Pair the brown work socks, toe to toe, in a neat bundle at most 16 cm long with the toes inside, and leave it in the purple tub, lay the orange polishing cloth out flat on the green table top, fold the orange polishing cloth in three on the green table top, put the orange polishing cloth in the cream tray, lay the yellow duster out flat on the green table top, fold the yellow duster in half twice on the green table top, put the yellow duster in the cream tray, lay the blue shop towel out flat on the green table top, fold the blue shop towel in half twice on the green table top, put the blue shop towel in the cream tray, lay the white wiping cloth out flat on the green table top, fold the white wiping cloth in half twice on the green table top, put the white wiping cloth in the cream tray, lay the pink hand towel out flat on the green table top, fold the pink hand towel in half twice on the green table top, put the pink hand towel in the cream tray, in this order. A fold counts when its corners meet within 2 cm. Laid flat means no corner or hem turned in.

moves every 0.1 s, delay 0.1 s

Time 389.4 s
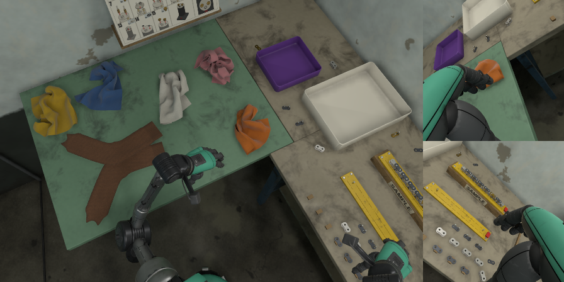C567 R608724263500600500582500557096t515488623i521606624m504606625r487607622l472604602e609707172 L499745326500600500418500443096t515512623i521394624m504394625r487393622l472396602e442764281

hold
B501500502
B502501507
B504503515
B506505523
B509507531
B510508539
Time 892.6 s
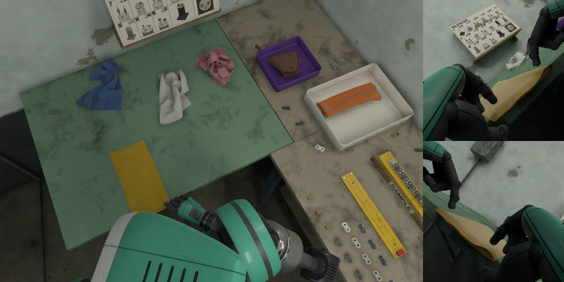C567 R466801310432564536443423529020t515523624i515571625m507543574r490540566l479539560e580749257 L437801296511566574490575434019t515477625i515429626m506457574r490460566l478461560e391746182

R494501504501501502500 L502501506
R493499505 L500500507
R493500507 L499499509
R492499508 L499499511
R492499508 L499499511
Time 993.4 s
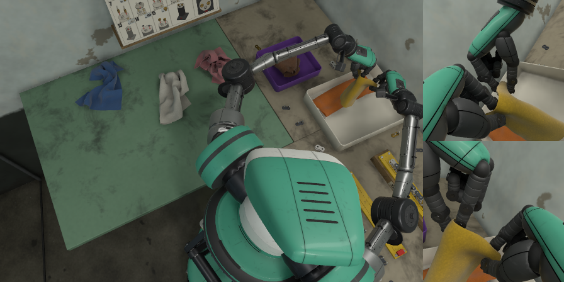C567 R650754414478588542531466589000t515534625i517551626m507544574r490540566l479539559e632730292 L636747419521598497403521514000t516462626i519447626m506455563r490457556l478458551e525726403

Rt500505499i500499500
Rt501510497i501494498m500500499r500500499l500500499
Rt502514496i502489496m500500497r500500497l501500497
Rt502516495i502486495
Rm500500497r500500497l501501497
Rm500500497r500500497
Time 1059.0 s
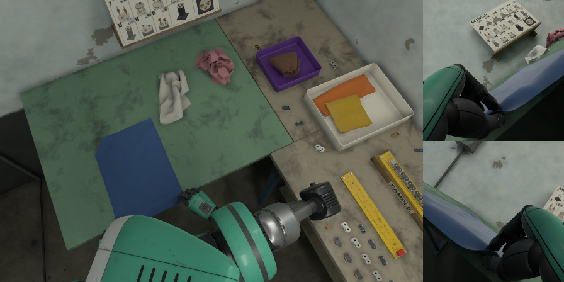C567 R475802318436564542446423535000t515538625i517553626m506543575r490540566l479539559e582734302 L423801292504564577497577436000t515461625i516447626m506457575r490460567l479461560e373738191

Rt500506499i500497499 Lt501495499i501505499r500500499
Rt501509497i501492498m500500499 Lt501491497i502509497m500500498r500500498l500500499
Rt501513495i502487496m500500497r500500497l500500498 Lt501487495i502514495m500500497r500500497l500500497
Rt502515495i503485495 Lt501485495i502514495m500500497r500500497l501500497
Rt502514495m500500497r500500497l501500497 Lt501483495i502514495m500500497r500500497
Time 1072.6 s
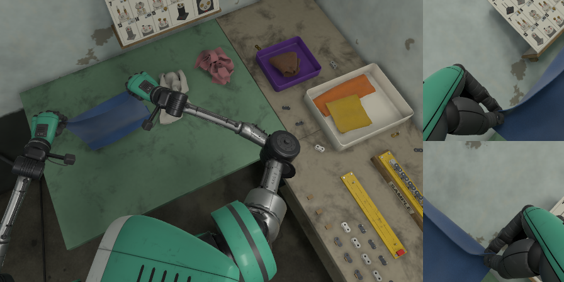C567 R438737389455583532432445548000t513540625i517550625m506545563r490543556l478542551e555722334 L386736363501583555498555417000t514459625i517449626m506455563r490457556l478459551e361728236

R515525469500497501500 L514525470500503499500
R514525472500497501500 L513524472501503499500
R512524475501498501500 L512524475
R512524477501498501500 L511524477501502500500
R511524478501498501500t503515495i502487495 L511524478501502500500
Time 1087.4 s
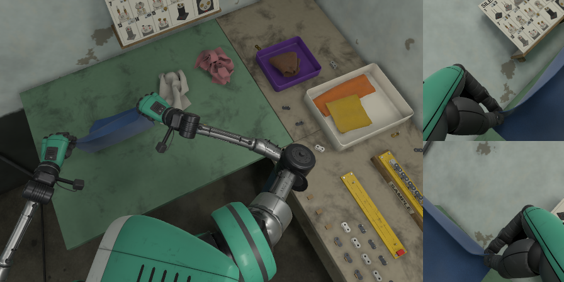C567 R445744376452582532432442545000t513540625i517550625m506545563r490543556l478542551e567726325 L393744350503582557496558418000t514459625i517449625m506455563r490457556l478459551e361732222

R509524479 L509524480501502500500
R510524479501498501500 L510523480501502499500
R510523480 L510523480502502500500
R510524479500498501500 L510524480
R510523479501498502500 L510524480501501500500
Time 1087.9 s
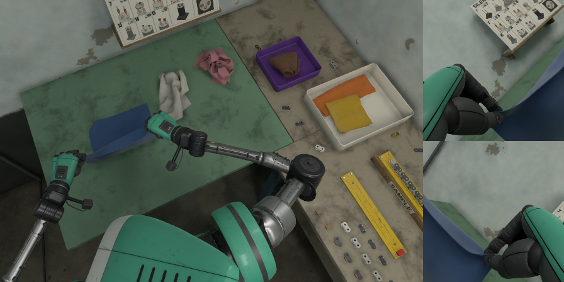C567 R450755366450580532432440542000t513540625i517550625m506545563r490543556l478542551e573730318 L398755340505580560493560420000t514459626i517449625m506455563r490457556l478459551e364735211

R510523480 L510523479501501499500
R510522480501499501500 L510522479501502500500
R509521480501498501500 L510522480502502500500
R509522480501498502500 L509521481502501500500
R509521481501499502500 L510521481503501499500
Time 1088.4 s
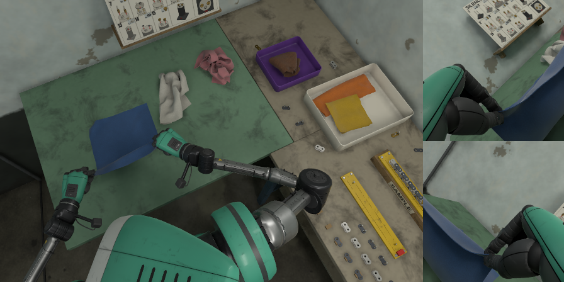C567 R455767356447578531432438539000t513540625i517550625m506545563r490543556l478542551e579735307 L403767330507579561492562422000t514460626i517449625m506455563r490457556l478459551e370740200

R510521481501500502500 L510520481
R510520481501500503500 L510520480503500500500
R510521481501500503500 L509519481503500500500
R510520482502500502500 L509520481503500500500
R509519482502499502500 L508519482503500500500
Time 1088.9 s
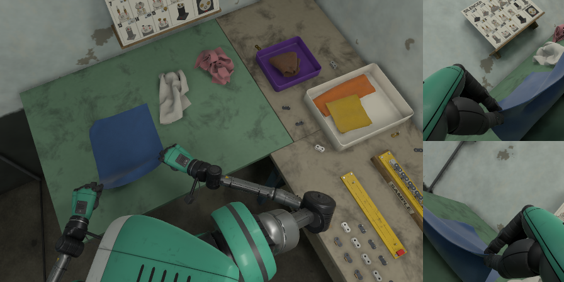C567 R460777346443575532435434538000t513540625i517550625m506545563r490543556l478542551e581744290 L408776320508575565491566425000t514460626i517449625m506455563r490457556l478459551e381746189

R509518482502499503500 L509518482503501499500
R509517483 L508517482503501499500
R509516483501500502500 L508516482503500500500
R508514484501500502500 L508514483502500500500
R508514484502500503500 L508513484502500500500
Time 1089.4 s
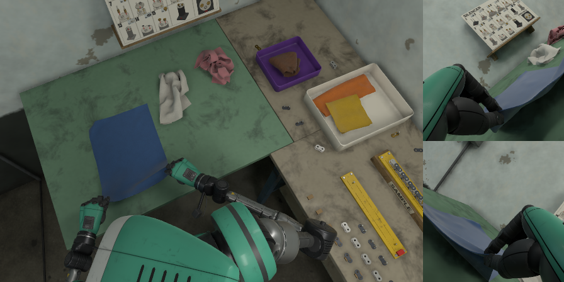C567 R464786337440572534437431535000t513540625i517549625m506545563r490543556l478542551e580749271 L412785311508572569491570429000t514460626i517449625m506455563r490457556l478459551e395750179

R508512484 L508512485502500500500
R508512484501500502500 L507512485503500499500
R507510486501500502500 L507510485503500499500
R506509487501500502500 L506509486
R503505492 L504505491501500500500
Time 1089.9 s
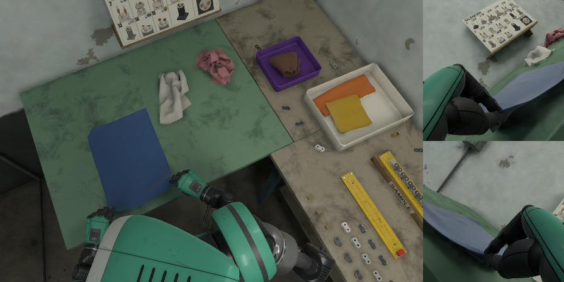C567 R468791330437569536440427533000t513540625i517549625m506545563r490543556l478542551e576751256 L416791303509569572492573432000t514460626i517449625m506455563r490457556l478459551e407750172

R501502496
R500500500
L500500501
hold
hold
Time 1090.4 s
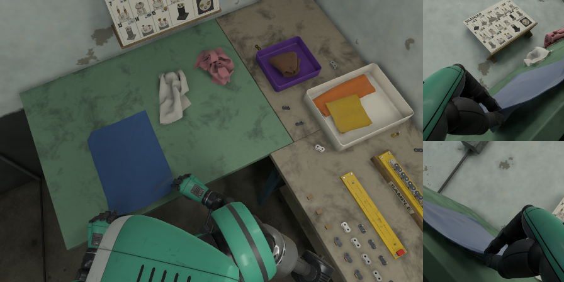C567 R469792328436568536440427533000t513540625i517549625m506545563r490543556l478542551e576751254 L417792302509568572492573432000t514460626i517449625m506455563r490457556l478459551e408750172

R501504498 L501504498
R502508495500501500500e492503486 L502509495500499500500
R502511494500502500500 L503511494499498500500
R502509495499502499500 L503509495499498500500
R502506496499502499500 L502506497499498500500
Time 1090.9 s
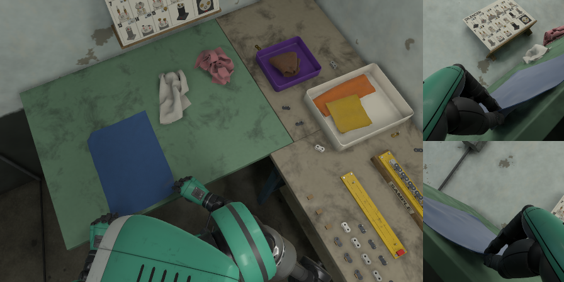C567 R469796326437569537441427535000t513540625i517549625m506545563r490543556l478542551e573752249 L418795300508569572493573432000t514460626i517449625m506455563r490457556l478459551e412751171

R501504498 L501504499
Rt503510497i501493497m500500502r500499502l500499501 L501501500499499500500t502489496i502509497m500501502r500501502l500501501
R498500501500500499500t502506498i500498499m500499506r500497504l501499503 L501500501t501494498i500503499m500500506r500502506l501502505
R497499502t502496499i499507500m500497509r500498507l501497506 L501499503499500500500t501504499i499493500m500501510r500502505
R497498502t502499499i499504500m500499508r500499505l501498507 L500499504t501498499i499498500m500501508r500501507l500501503
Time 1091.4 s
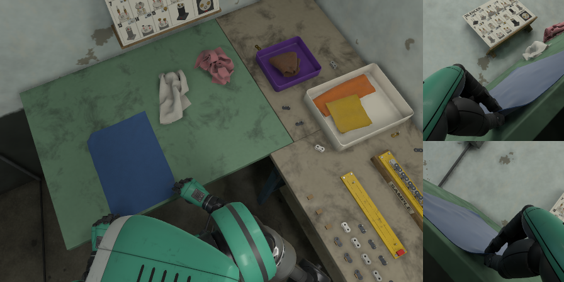C567 R469797326439570537440428536000t513540624i516552625m506543569r490541560l479540554e573752249 L418796300507570571494572430000t513462625i517448626m506456569r490459561l479461555e413751171

R498498502499500499500t503493500i499509500m500500505 L500498504499500500500t502503498i499493499m500500505l500500502
R498498501t501496500i499505500r500500502 Lt501501499i500497500r500501503
R499498498t500492500i499508500r500500502l500500501 L501499499499500500500t500507500i499492500r500500501l500500502
R502499496500500499500t500497500i500503500r500500502 L502499496499500500500t500504500i500496500
R505500493t500493500i499507500r500500502 L502499492t500508500i499493500l500500502
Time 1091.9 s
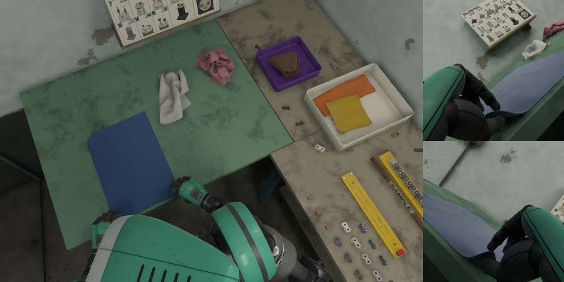C567 R469796326440571536439429536006t515532624i516562625m506543574r490541565l479539559e574751250 L418796301507571570494570429004t515466624i516439625m506456574r490460566l478461558e412751171

R506500491499500499500t500497500i499503500 L503499490499500501500t500503500i499498500
R507499490499500499500t500495500i499505500 L504499488498500501500t500506500i499494500
R507499490i500503500 L505499488t500503500i500497500
R506499490499500499500i500503500 L504499489499500500500t500504500i500496500
R505499491499501498500t500498500i500502500 L503499491499500500500
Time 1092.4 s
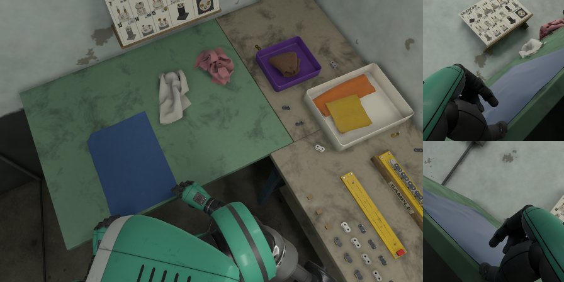C567 R472796321441572536438431537014t515526624i515568625m506543574r490540566l479539559e576748246 L420796295506573569494569428013t515473624i515433625m507456574r490460566l478461559e414747167

R503496493498501496500 L503496493496499500500t500502500i500498500
R502493495496502494500i500501500 L503493495493498500500t500502500i500498500
R500488497495502493500 L503489497491498501500
R500486497496502493500 L503487498492498501500
R500490498497502496500 L502490499495498500500
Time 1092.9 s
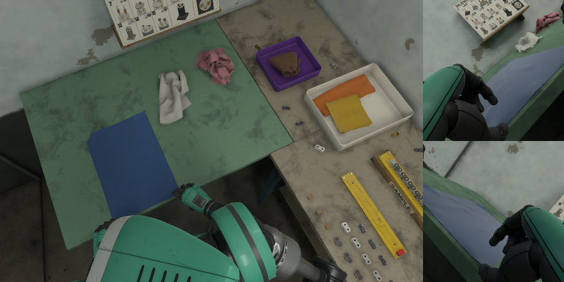C567 R473792318449580533433440543016t515525624i515569625m506543574r490541566l479539559e583742253 L422792292504580560495561421017t515476624i515431625m507456574r490460566l478461559e409743164

L501496499498499500500
R500500499500500500500
hold
R500500500
R494496503499499498500 L498495508499499500500
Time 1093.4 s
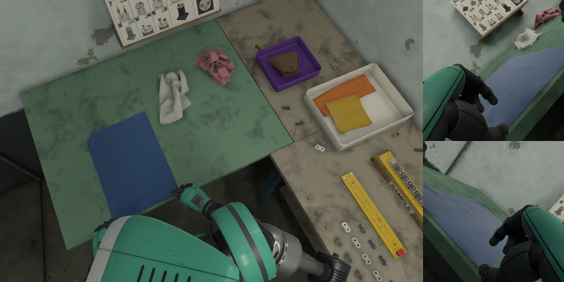C567 R473791318450581532433441544016t515525624i515569625m506543574r490541566l479539559e584741254 L422791292503581559496559419017t515476624i515431625m506456574r490460566l478461559e409742164

R484490505497498496500 L496487521496498500500
R476486507496498494500 L494481531494498500500e458512531
R475487507495497492500 L492480535494497500500
R475488507495497492500 L490482535494497500500
R476489505495497492500 L491483536494497500500
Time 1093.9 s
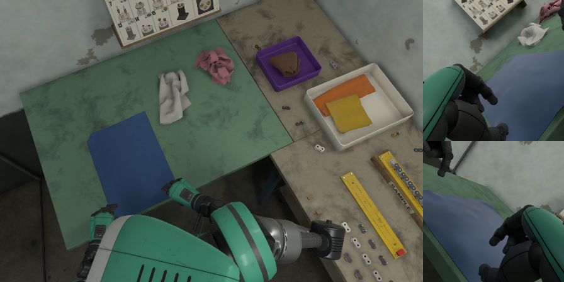C567 R463786321458587525425451545016t515525624i515569625m506543574r490540566l479539559e584742282 L418784306501585552499552415017t515476624i515431625m507456574r490460566l478461559e393748179

R475490504495497492500 L491485536494498500500
R475491503496497492500 L490488537494497500500
R474493503496497492500 L489491539494497500500e487514548
R474495502495496493500 L489492541495497500500
R474496500496496494500 L488494541496497500500
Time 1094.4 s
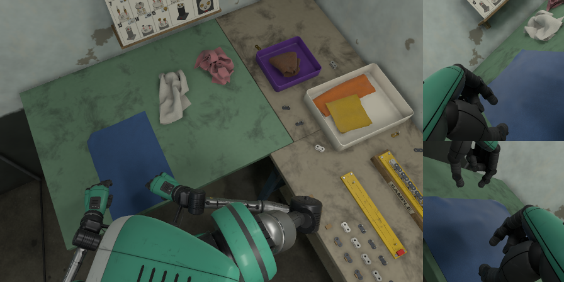C567 R451783322470594517417466544016t515525624i515569625m506543574r490540566l479539559e571751298 L413778324498590543504543410017t515476624i515431625m506456574r490460566l478461559e385756203

R475498498497497496500 L488497540497498500500
R475500497499497498500 L487500540498498500500
R475501498499497499500 L486502541498497500500
R474502498499498499500 L485504543499497500500
R475503497499498499500 L485505544499498500500
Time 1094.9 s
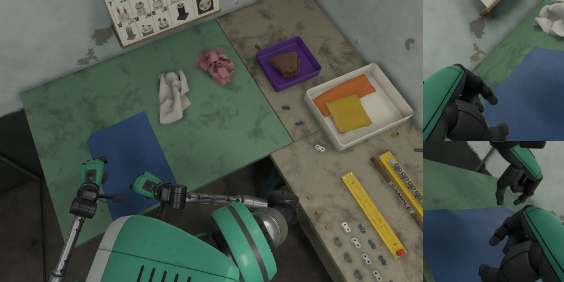C567 R439783320474596512413471541016t515525624i515569625m506543574r490540566l479539559e556758302 L406779345497592538508538408017t515476624i515431625m506456574r490460566l478461559e386760224

R475505496500498499500 L484506545499498500500
R475506496500497499500e474508506 L484507545499497500500
R474507495499497499500 L484510546499497500500
R474508494499498499500 L483512547499497500500
R474510493499498499500 L481513548500497500500
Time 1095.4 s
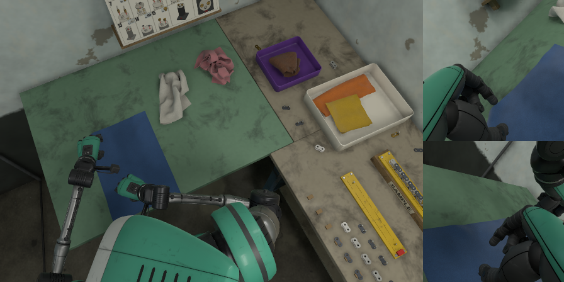C567 R426787318476597510411474537016t515525624i515569625m506543574r490540566l479539559e542763303 L398783368496594535512535407017t515476624i515431625m507456574r490460566l478461559e389757246

R474511493500498498500 L481516548500497500500
R480509495500498499500 L484514538500498500500
R489504497 L492507520
L497502505
hold
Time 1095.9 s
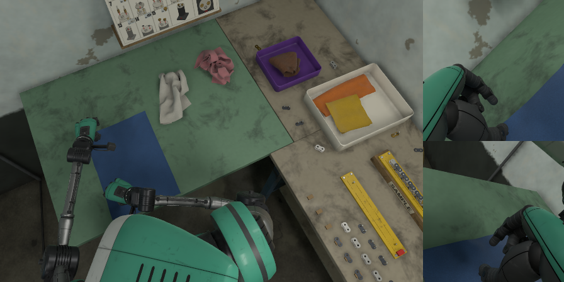C567 R417790316477597509410475535016t515525624i515569625m506543574r490541566l479539559e534765303 L392788383495594534514534407017t515476624i515431625m507456574r490460566l478461559e393752260

hold
hold
hold
L499501500
L499501500
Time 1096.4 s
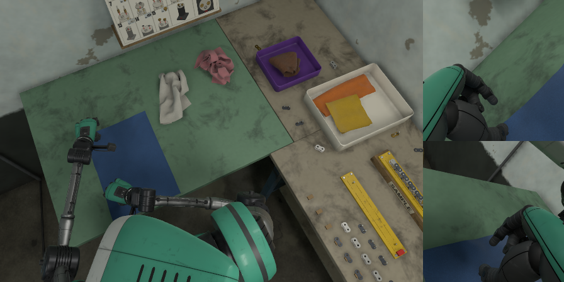C567 R418790316477597509410475535016t515525624i515569625m506543574r490540566l479539559e534765303 L392788383495594534514535407017t515476624i515431625m507456574r490460566l478461559e394752259

hold
hold
R498504500 L499506502
R495509500 L499511504
R494511499 L498513504
R495510499 L498511504
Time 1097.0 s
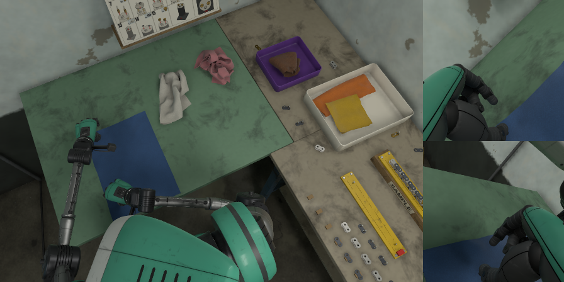C567 R416793316477597509410475535016t515525624i515569625m506543574r490540566l479539559e533765302 L391792384495594534514535407017t515476624i515431625m507456574r490460566l478461559e395752261

R497508499 L498510503
R498508500 L500508502
R499507500 L500507501
R500507500 L500507500
R500506500 L500506500
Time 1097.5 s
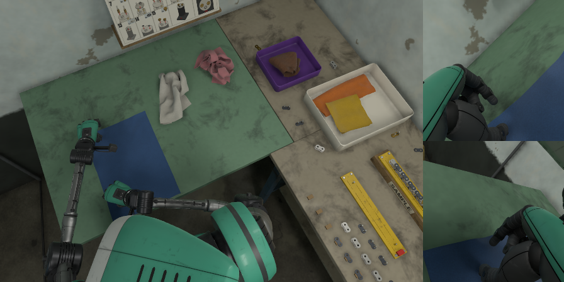C567 R415797315477597509410475535016t515525624i515569625m506543574r490540566l479539559e533766301 L391796385495594534514535407017t515476624i515431625m507456574r490460566l478461559e396752262

R500505500 L500504500
L500503500
Rt501499501 L499503500
R497502499500498500500t501498501 L497503499499499500500t501501501
R494502497500496500500 L493503497499498500500
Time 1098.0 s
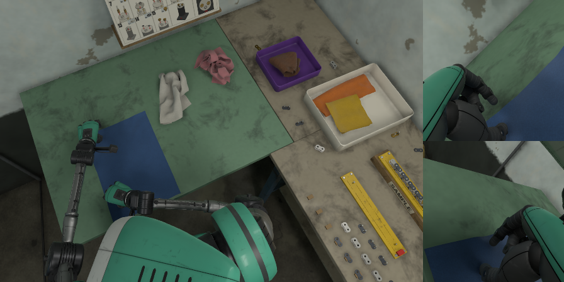C567 R415798315477597509410475535015t514526624i515569625m506543574r490540566l479539559e532766301 L391797385495594534514535407016t515475624i515431625m507456574r490460566l478461559e396752262

R488503494500496500500 L486503495500497500500t500502501
R482503491499496500500t502497501 L480503491
R476503488499496500500 L474503488500498500500t498504501e485499489
R473503486500495500500 L470503485500498500500t498505501
R470503484500495501500 L465503484500497500500t498506501
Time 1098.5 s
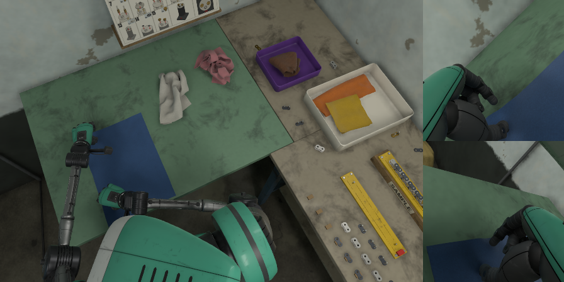C567 R407798311476597507407475528016t514525624i515569625m506543574r490540566l479539559e524766302 L383797382493594534518535408015t517473624i515431625m507456574r490460566l478461559e391752258

R468504483500496501500t503497500 L463503482
R466504482500496501500e469497496 L462503481499498500500t497506500
R465503481500496500500 L461503480499498500500t497506500
R466503482500495500500t503498501 L461503481499497500500t497507500
R467503483500496501500t503498501 L462503482500497500500t497506501
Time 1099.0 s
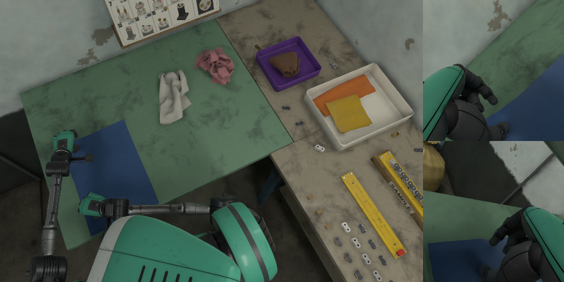C567 R391798303476597505405475521017t515524624i515569625m506543574r490541566l479539559e509764300 L365797373492594534521535409017t516475624i515431625m507456574r490460566l478461559e383750250

R469503484500496501500e472492500 L464503483
R472504485500496501500e474488506 L467503484500498500500t497505501
R476504488500495501500e477485511 L470503486499498500500
R479504490500496501500t502499500e481485510 L474504487499498500500
R483504492500497501500 L477504488500498500500
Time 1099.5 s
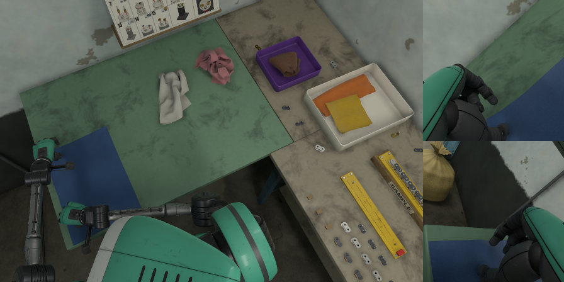C567 R378797295474597504404474513017t515524624i515569625m506543574r490541566l479539559e496758303 L350797365491594533525534409018t515476624i515431625m507456574r490460566l478461559e377747246

R486503493500497501500e487491505 L481504489500498500500
R488503493500497501500 L481504490
R488503494500497501500e489491504 L483504491499499500500
R489503495t501498501 L484504492
R491503496500498501500e491491505 L486503493500498500500
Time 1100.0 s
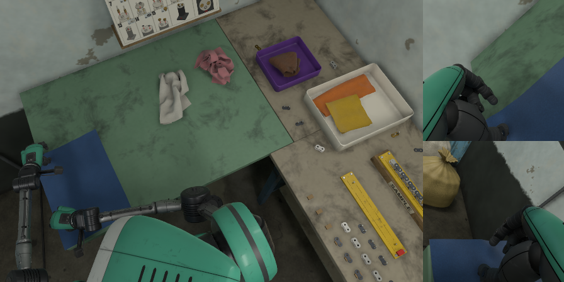C567 R371798292473596503404473508017t516524624i515569625m506543574r490541566l479539559e490753304 L341797361490594533527534410018t515476624i515431625m507456574r490460566l478461559e374745243

R493503497500497501500 L489504495
R496503498e495492507 L492504496
Rt500499501 Lt497504500
hold
R499504500
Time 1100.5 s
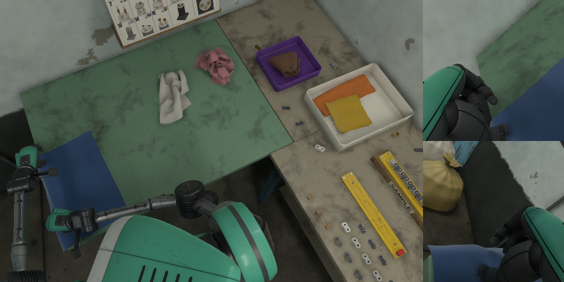C567 R369797290472596502404472506017t515524625i515569625m506543574r490541566l479539559e488750307 L338797359490594533529535411018t515476624i515431625m506456574r490460566l478461559e374745242

R499504501
hold
Rt500498500
Lt498503501
R500501501 L499501499
R501496502500501500500t500499499e502498505 L499496500
R503491502500502500500 L501491502
R504487502500502500500e503494510 L503488503500501500500t500501500
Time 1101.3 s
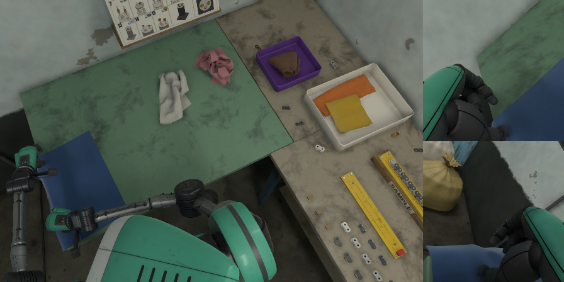C567 R369796291472596502404472507018t516523624i515569625m506543574r490541566l479539559e488750308 L337796359490594533529534411020t513478625i515431625m507456574r490460566l478461559e373745242

R510487505500503500500t500501500e507493514 L509487506500502500500t502498499
R518489509500505500500 L516488510500503500500t502497499
R528492515500506499500e524502517 L527490516500503500500
R537493520499507499500 L535492521500503501500
R542493524500507499500 L540493523500504500500
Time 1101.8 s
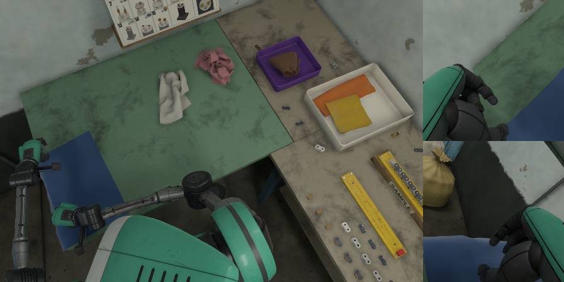C567 R379791297473596504405473515017t516524624i515569625m506543574r490541566l479539559e497749316 L347790365491594533525534409018t515476624i515431625m507456574r490460566l478461559e375745245

R543495524500507499500 L541494523500504500500
R540497522500506499500e538501514 L538497521500503500500
R537501520500505499500 L534502519500503500500
R534505519500505498500 L530505517
R532508518499505498500 L530507517500502500500
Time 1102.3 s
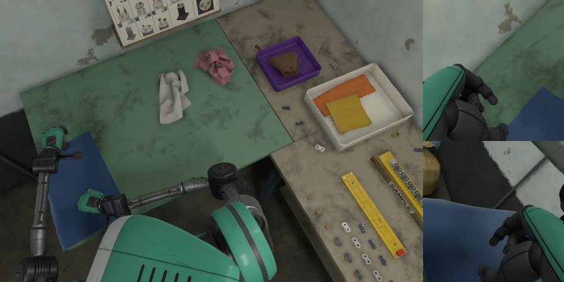C567 R399790308475596507407474525017t516524624i515569625m506543574r490541566l479539559e516751322 L365790376493594533519534408018t515476624i515431625m507456574r490460566l478461559e382747254

R530509517499505499500 L529509516500503500500
R528510516500505499500 L527510515
R523511512500505499500 L522510512500502500500
R516510508500505499500e514500499 L516509508500503500500
R509509505 L508508504
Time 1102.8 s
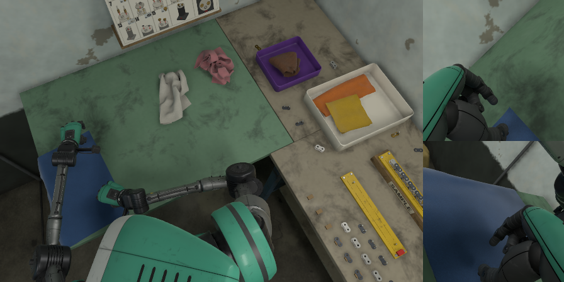C567 R412795315477597508409475534017t516524624i515569625m506543574r490541566l479539559e528752322 L378795383495594533515534407018t515476624i515431625m507456574r490460566l478461559e389748260

R504508502500502500500 L503508502
R501508501 L501507501
R500506500 L500505500
R500504500 L500504500
hold
